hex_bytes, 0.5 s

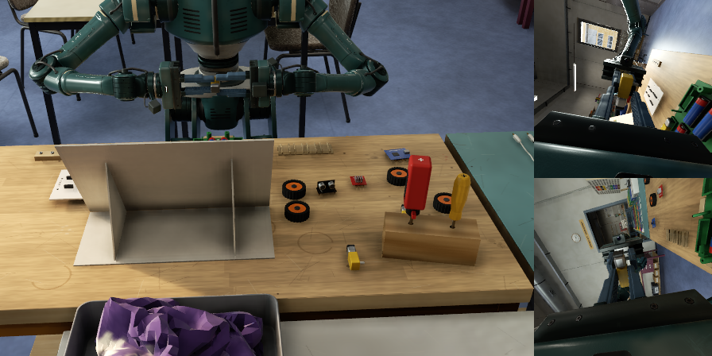R -144 632 1435, 100 0 6, 0 100 0, 18. L -116 632 1430, -100 0 -6, 0 100 0, 30. Base. Camera 844, 0 54 84, 100 0 0

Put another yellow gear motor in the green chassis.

800800800800800800E478017FF804800800800DAA800800800
